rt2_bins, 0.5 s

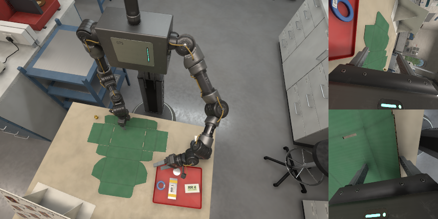R 343 -87 879, 2 0 -100, -100 -5 -2, 90. L 621 225 1002, 35 -83 -43, 2 -46 89, 80. Base. Camera 755 279 2036, -44 -8 -89, -19 98 0

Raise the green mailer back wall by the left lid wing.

0 129 129 137 130 96 129 60 128 128 128 128 128 128 70 128 128 128
